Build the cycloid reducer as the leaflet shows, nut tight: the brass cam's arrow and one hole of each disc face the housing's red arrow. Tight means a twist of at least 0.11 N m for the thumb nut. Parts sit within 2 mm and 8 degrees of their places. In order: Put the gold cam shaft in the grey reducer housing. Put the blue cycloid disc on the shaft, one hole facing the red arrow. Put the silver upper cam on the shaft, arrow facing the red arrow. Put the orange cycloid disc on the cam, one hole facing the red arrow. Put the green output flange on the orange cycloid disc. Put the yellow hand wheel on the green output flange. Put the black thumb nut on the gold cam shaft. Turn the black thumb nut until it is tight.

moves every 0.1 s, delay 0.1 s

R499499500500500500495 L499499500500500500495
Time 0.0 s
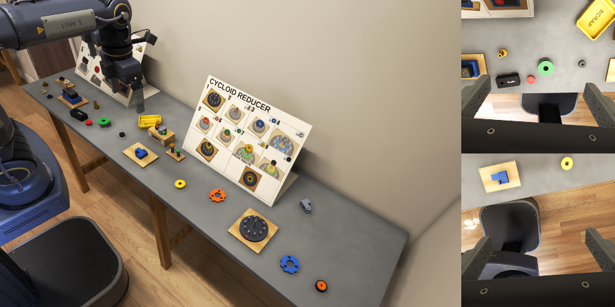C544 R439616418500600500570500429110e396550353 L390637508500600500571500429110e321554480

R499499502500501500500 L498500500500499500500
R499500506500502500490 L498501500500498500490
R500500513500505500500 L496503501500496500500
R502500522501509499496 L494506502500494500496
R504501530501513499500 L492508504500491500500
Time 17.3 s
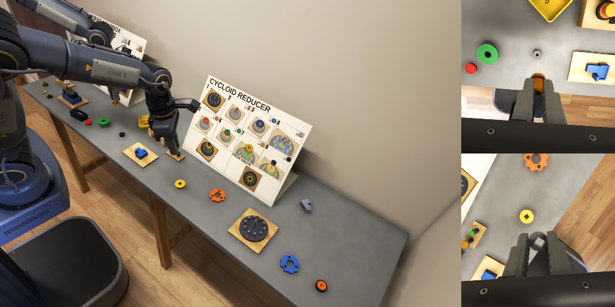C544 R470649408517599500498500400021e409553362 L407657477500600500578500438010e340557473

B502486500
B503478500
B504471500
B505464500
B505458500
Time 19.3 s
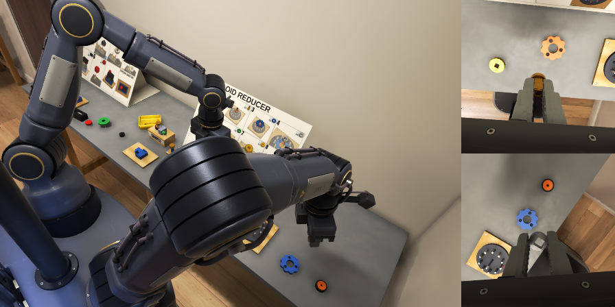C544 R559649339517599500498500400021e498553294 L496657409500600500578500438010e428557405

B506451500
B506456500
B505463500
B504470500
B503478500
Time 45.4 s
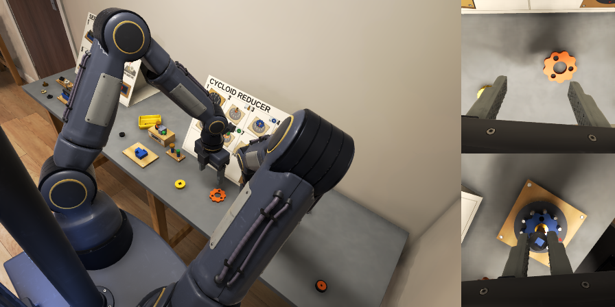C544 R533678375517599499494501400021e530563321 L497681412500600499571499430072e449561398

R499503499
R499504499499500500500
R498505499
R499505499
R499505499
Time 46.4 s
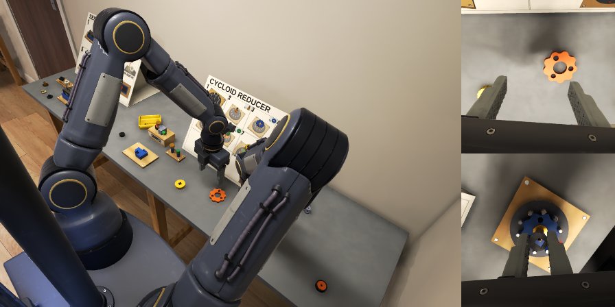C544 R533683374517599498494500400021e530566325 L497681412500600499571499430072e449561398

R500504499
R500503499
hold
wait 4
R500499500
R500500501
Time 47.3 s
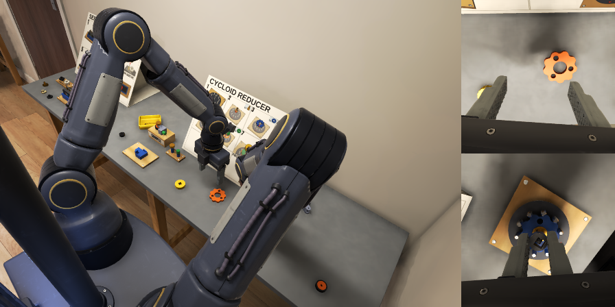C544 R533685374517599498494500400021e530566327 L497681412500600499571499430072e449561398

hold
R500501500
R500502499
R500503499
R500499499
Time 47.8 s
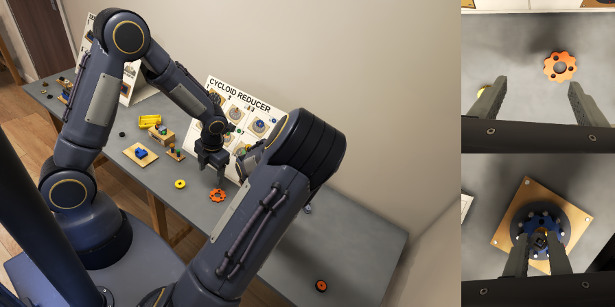C544 R533686375517599499494500400021e530567327 L497681412500600499571499430072e449561398

R500499499
hold
hold
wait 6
R499500499
hold
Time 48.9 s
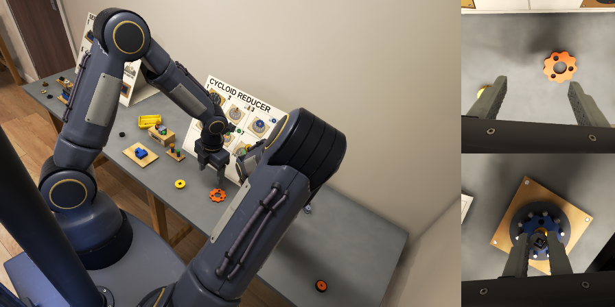C544 R533686375517599499494500400021e530567327 L497681412500600499571499430072e449561398

R499501499
R500502499
R500502499
R500499499
hold
hold
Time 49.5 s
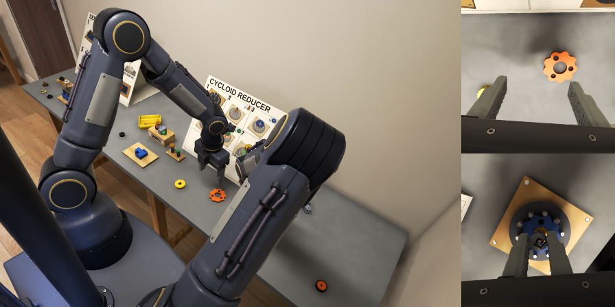C544 R533686375517599499494500400021e530567327 L497681412500600499571499430072e449561398

R499500499
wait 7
R499501499
R499502499
R499503498
R500499499
hold
hold
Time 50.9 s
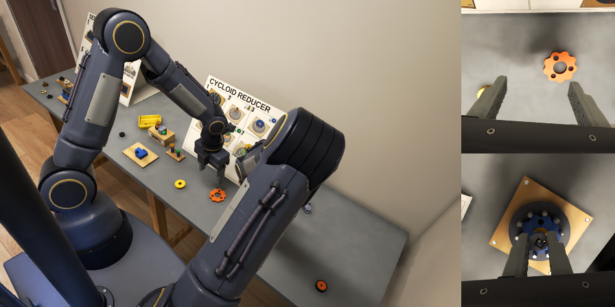C544 R533686374517599499494500400021e530567327 L497681412500600499571499430072e449561398

R499500499
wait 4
R500499499
hold
hold
R500501499
R499502499
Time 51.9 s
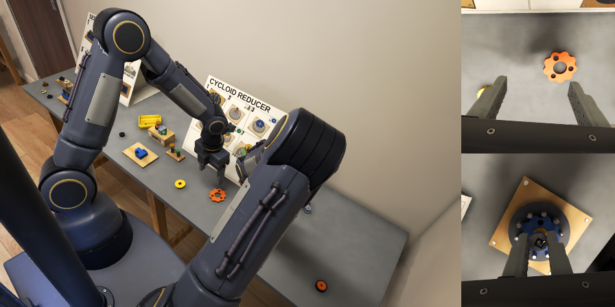C544 R533686374517599499494500400021e530567327 L497681412500600499571499430072e449561398

R499502499
R499501499
R500501499
R500502499
R500502499
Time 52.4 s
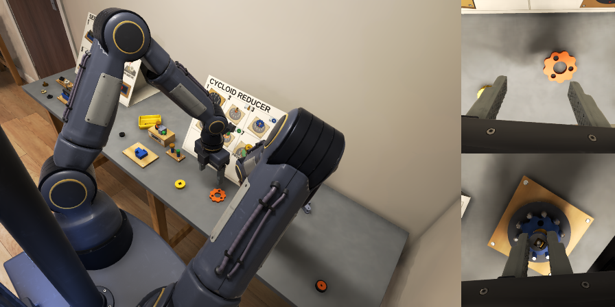C544 R533687374517599499494500400021e530567328 L497681412500600499571499430072e449561398

hold
R499502499
hold
R499502499
R499502499
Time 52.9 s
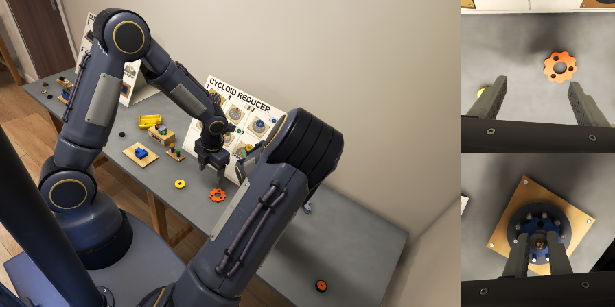C544 R533688374517599499494500400021e530568329 L497681412500600499571499430072e449561398

R499502499
R499502499
hold
R500501499
R500502499
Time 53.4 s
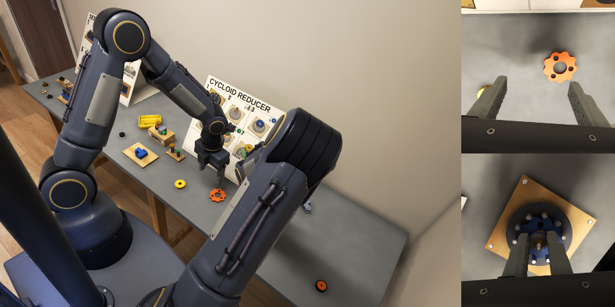C544 R533690374517599499494500400021e530568329 L497681412500600499571499430072e449561398

R500502499
R500501499
R500501499
R500502499
R500502499
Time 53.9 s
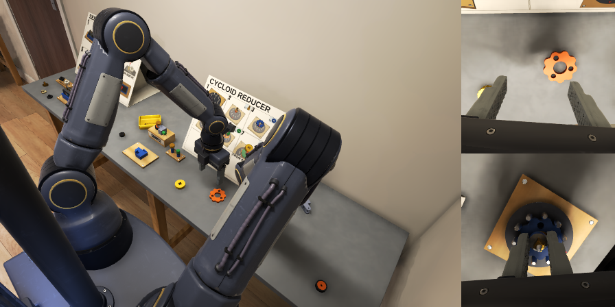C544 R533691374517599499494500400021e530569330 L497681412500600499571499430072e449561398

R500502499
R500502499
R499502499
R499502499
R500502499
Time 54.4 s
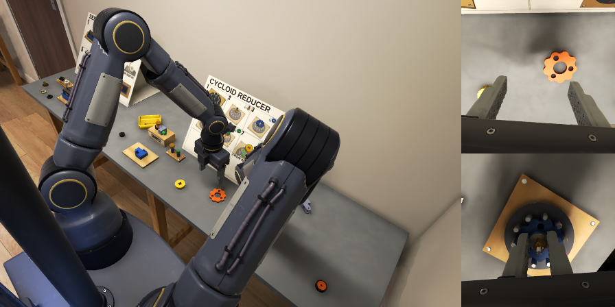C544 R533692374517599499494500400021e530570331 L497681412500600499571499430072e449561398

R500502499
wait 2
R500501499
hold
R500499499
hold
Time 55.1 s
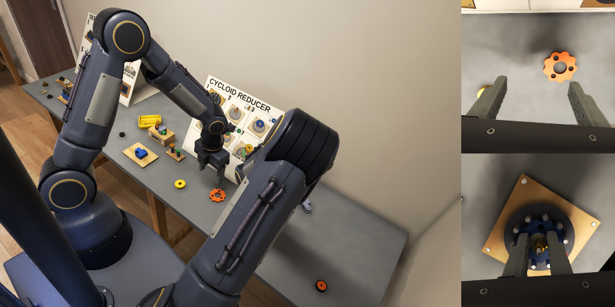C544 R533693374517599499494500400021e530570331 L497681412500600499571499430072e449561398

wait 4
R499499499500500500515
R499499499500500500504
hold
hold
hold
R500500500
hold
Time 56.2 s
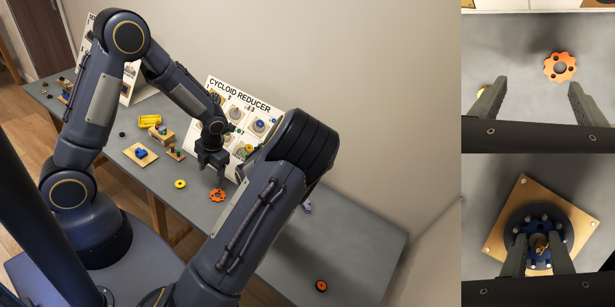C544 R533692374517599498494499400025e530570331 L497681412500600499571499430072e449561398

hold
R499496499
R499493499 L500500499500500500503
R499487499 L501500498
R499481499 L501501497
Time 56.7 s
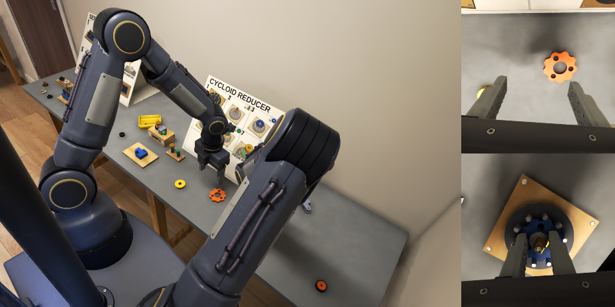C544 R533692374517599498494499400025e530569331 L497681412500600499571499430072e449561398

R500478499 L502501497500500500496
R500478499 L502502497
R501482498500499500500 L502502496
R501487498500497499500 L502502496500500500506
R502491497500495499500 L502502497
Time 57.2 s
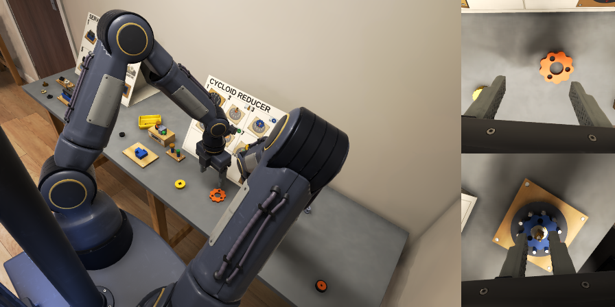C544 R533681374517599499495500400025e529564323 L498682411500600499571499430075e451562398

R504491495500492499500 L503502497
R506492493500490499500 L503502497
R507493492501488499500 L502502497
R507494492501486499500 L502502497
R508494492500484499500 L502502497500500499503
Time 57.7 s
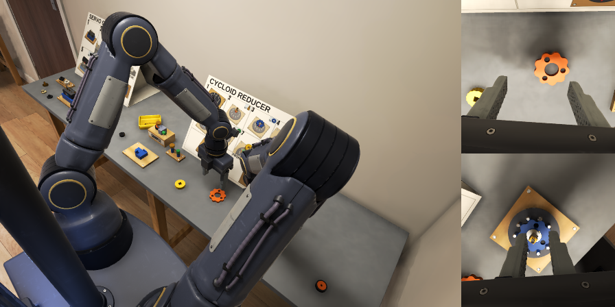C544 R536677372519598502510500401025e530561317 L500683410500600499571499430071e453563398

R508495491500483498500 L502502497
R509495490501482498504 L501502497
R509495490501481499500 L501502497501500500495
R509495490501481499507 L501503497
R509496490501481498500 L501503497500500500500
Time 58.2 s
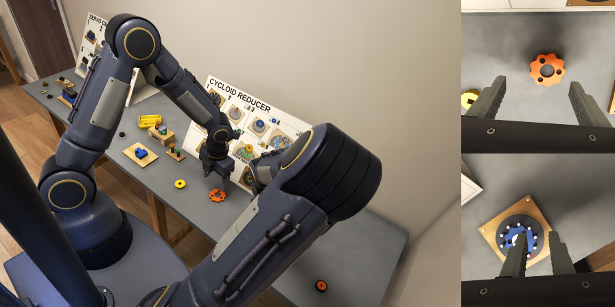C544 R541674367519598510542501409028e532559308 L501685408500600499571499430074e455564398

R508497491501481498503 L501502497
R507498492501482498500 L501502497
R506498493501483498504 L501502498
R505498494501484499500 L501502498
R504499495501485499503e507503486 L501503498
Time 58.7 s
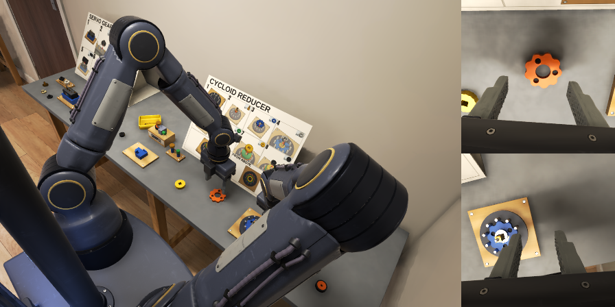C544 R546673363518597518570500429039e535558299 L502687407500600499571499430069e456565397

R504499495502486499500 L501503498
R504500495502486498503 L500503499500500500503
R503500496502486498500 L500502498
R503500496502486499504 L500502499
R504499495502486499500 L501503499500500500496
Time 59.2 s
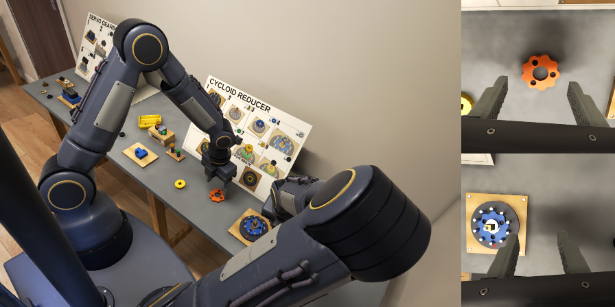C544 R548673361514596525587500451045e537559292 L503688406500600499571499430072e458566397

R504500495502485499503 L501503499500500500495
R503500496503485499500 L500503498
R503500496503486499504 L500502498500500500505
R502500496503486499500 L500503499
R502501496503486500503 L500503499
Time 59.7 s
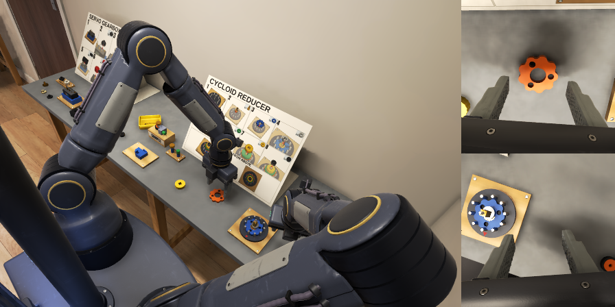C544 R551673358508594533597500477056e541562285 L504690406500600499571499430067e460567397

R502501496503486500500 L499503499
R502501496503486499504 L499502499
R502501496503486499500 L499503500
R502502497503486500503 L499503500500500500503
R502502497503486501500 L499503500
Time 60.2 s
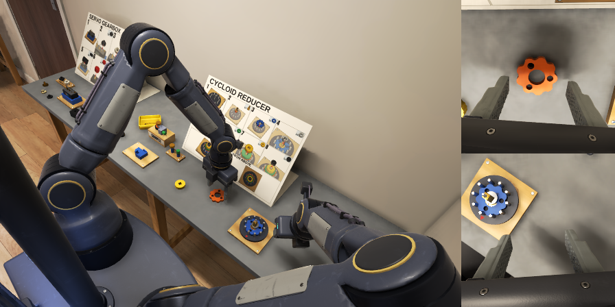C544 R552674356499592539600500503063e546567276 L504692406500600499571499430067e461568398

R502502497504486500503 L499503500500500500496
R501502496504486500500 L499503500
R500502497503486501504 L499503500
R500503497503486501500 L499503500500500499506
R500504497504486501503e515526484 L499503500
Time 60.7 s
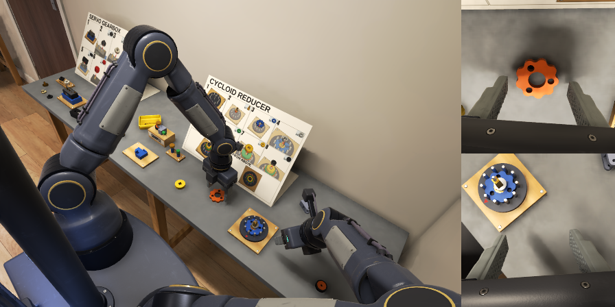C544 R554675355488590542596500527073e553576268 L504694406500600499571499430070e462569398

R500504496504486501500 L499503499
R500504496504486502503 L499504499
R500499498500499500500 L500498498
hold
hold
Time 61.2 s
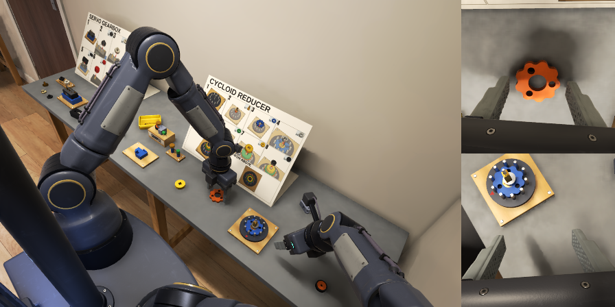C544 R554676354480588543591500542079e557582263 L504695406500600499571499430066e463570398

hold
hold
Re499496504 L500499499
Re495487511
Re491481517
Re489480519
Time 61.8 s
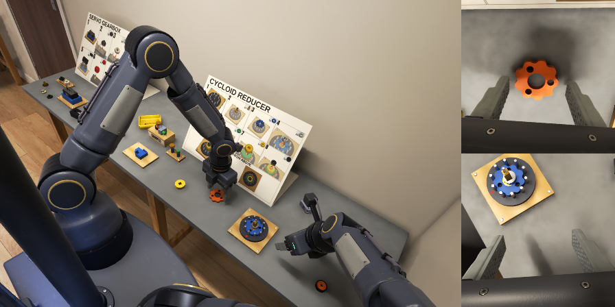C544 R554676354480588543591501542079e556580265 L504695406500600499571499430066e463569398

Re489482519
Re490483518
R499499500e491485518
Re491486518
Re491488517
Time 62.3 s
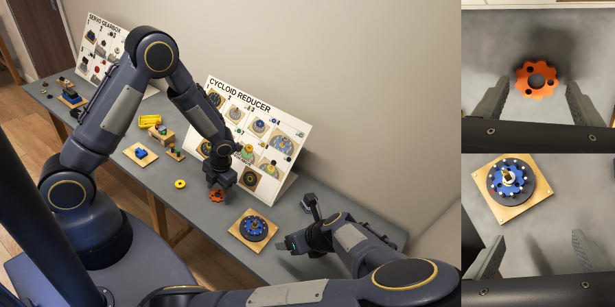C544 R554676354480588543591500542079e550570275 L504695406500600499571499430066e463569398

Re490489517
hold
hold
hold
L499501500
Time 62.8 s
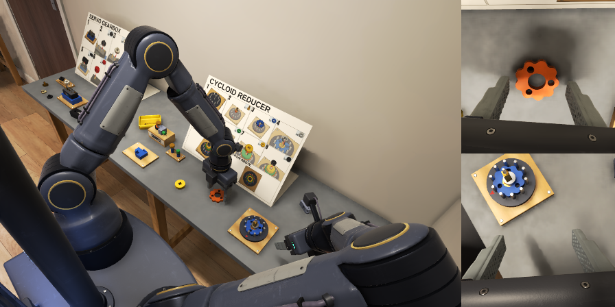C544 R554676354480588543591500542079e546566281 L504695406500600499571499430066e463570398

L499502500
L499503500
L499504500
L499505500501500500500
L499505500
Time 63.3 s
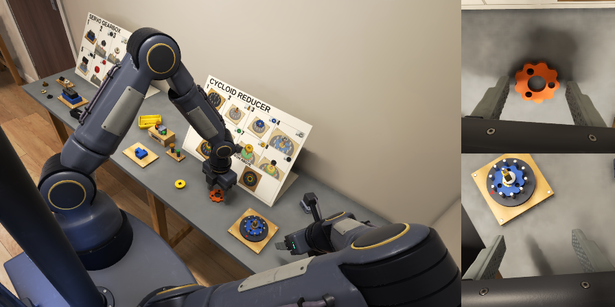C544 R554676354480588543591500542079e546566281 L504697406500600499571499430066e464570399

L499504500
hold
L499501500
hold
hold
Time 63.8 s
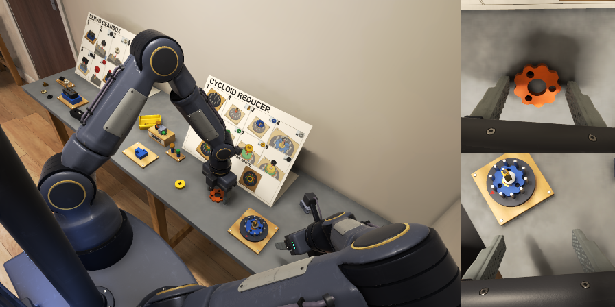C544 R554676354480588543591500542079e546566281 L504698406500600500571500430066e465572398

hold
hold
hold
L498499500
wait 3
L499500501
L500500501500500500460
L500499500500500500460
L499499500500500500460
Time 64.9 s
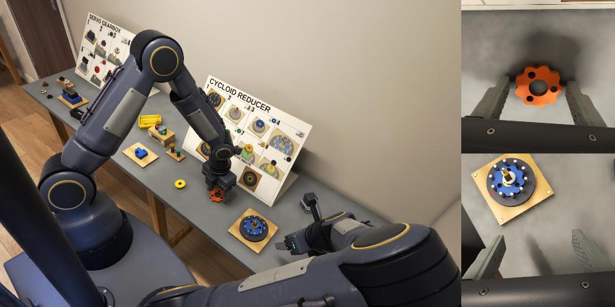C544 R554676354480588543591500542079e546566281 L504698406500600500571500430066e465572399

hold
L499500500500500500460
L499500500500500500490
L499500500500500500490
L499500500500500500490
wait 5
L499497500
L499493499
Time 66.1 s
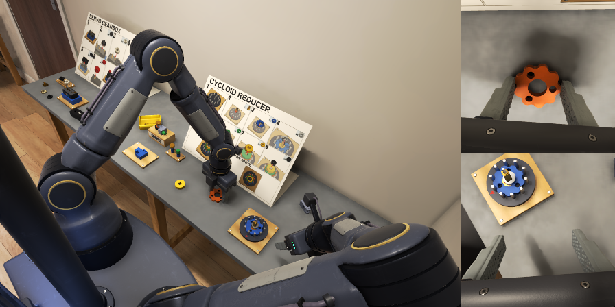C544 R554676354480588543591500542079e546566281 L504698406500600500571500430054e465572399

L500487498500499500500
L500482498500498500500
L501479496500497500500
L503478494500496500500
L506481491500493500500
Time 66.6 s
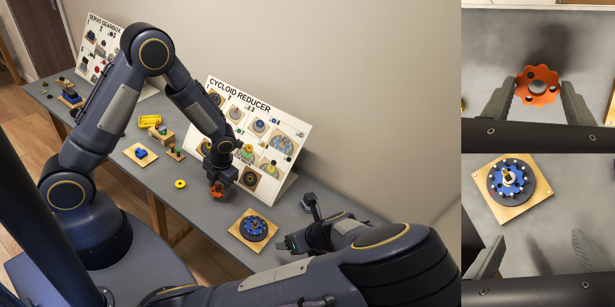C544 R554676354480588543591500542079e546566281 L505690405500600500574500432054e461567396

L510482488500491500500
L514484483500490500500
L518485479500489500500
L519488477500488500500
L520490476500487500500
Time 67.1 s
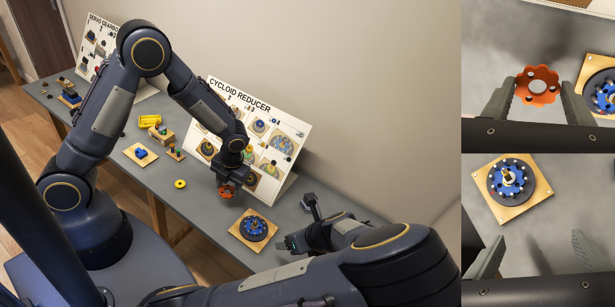C544 R554676354480588543591500542079e546566281 L512681397500600500585500447054e461563389

L520494476500488500500
L519496477500488499500
L518498478500489499500
L517499479500489499500
L517501479500489500500
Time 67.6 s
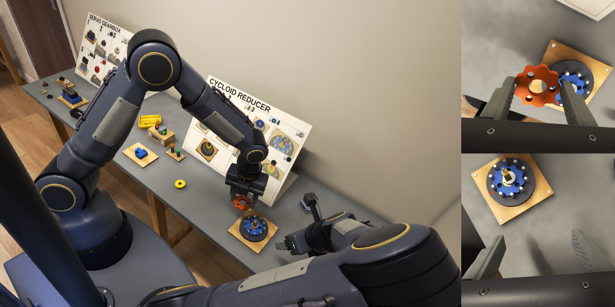C544 R554676354480588543591500542079e546566281 L523679386500600500594500465054e468564379

L517502480499490500500
L514502483499492500500
L511502486500494499500
L507501491500496499500
L504501494500497500500
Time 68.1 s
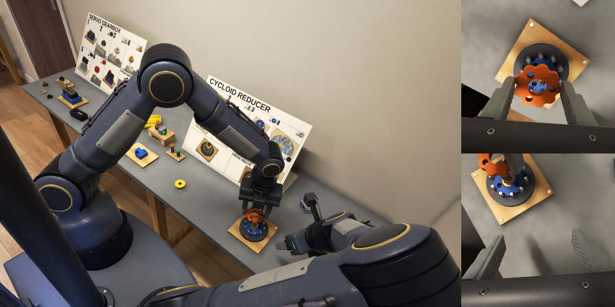C544 R554676354480588543591500542079e546566281 L532680376500600500598500482054e475567371

hold
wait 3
L499500500
hold
L499501500
L499502500
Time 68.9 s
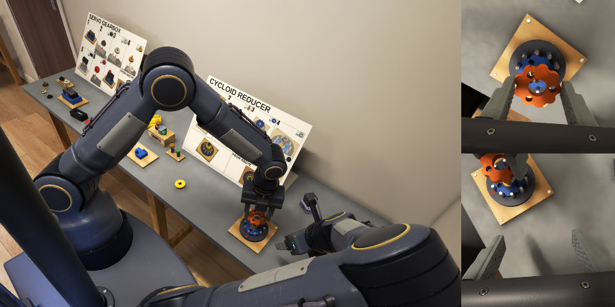C544 R554676354480588543591500542079e546566281 L533681375500600500599500485054e476568370

L499503501
L499504501
L499504500
L499505500
L499505500
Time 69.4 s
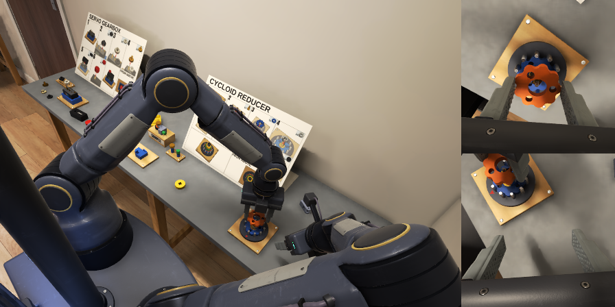C544 R554676354480588543591500542079e546566281 L533683375500600500599500485054e477569370

L499505500
L499505500
L499505500
L499505500
L499505500
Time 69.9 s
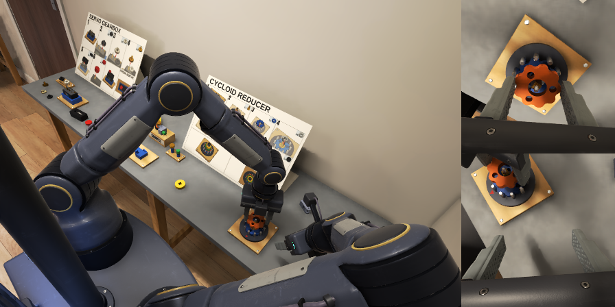C544 R554676354480588543591500542079e546566281 L533686375500600500599500485054e479571370

L499505500
L498505500
L498505500
L498505500
L499504500
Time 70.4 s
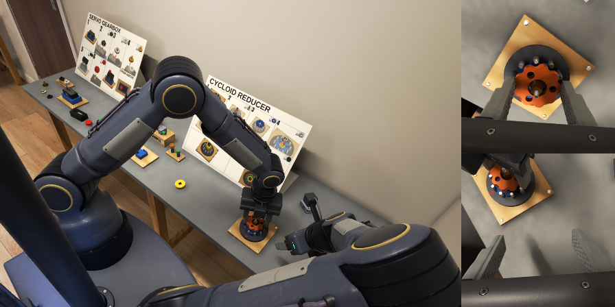C544 R554676354480588543591500542079e546566281 L533689375500600500599500484054e480572371

L499502500
L499499500
hold
hold
hold
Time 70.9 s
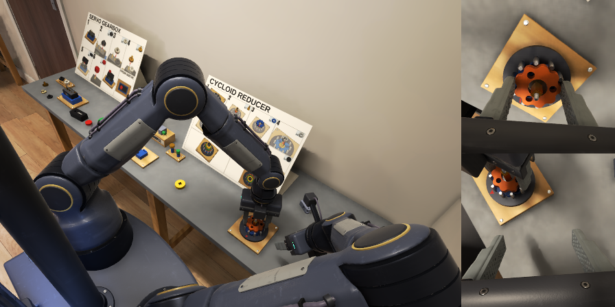C544 R554676354480588543591500542079e546566281 L533690375500600500599500484054e481573371

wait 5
L499500500
hold
hold
hold
L499500500
hold
L499500500
L499500500
hold
L499501500
hold
L499499500
hold
hold
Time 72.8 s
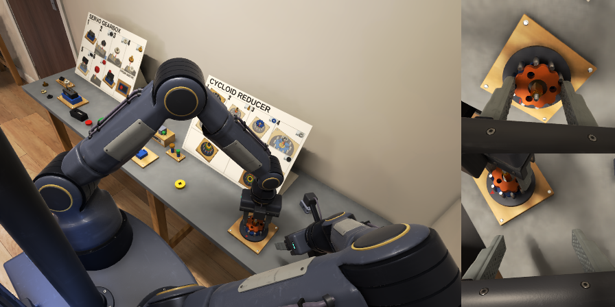C544 R554676354480588543591500542079e546566281 L533690375500600500599500485054e481573371

hold
hold
hold
hold
L499499500500500500514
L499499500500500500509
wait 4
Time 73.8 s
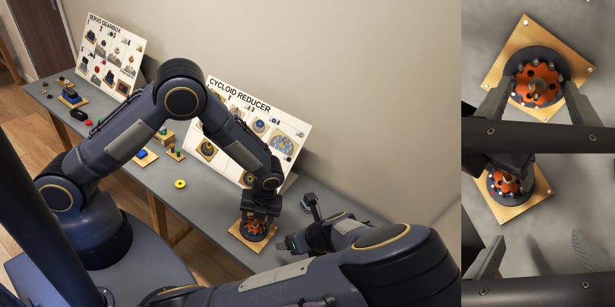C544 R554676354480588543591500542079e546566281 L533690375500600500599500485063e481573370

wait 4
L499495500
L499490500
L499482500500500499500
L497476500
L494475502
L490478506500499500500
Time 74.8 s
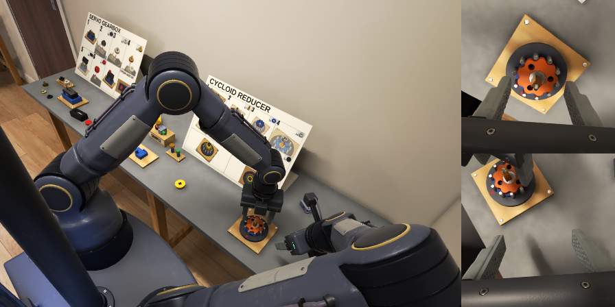C544 R554676354480588543591501542079e546566281 L533684375500600500599500485063e477569370

L481482513500498500500
L471484520500497500500
L462487526500497500500
L458489530500496500503
L455492532500496501500
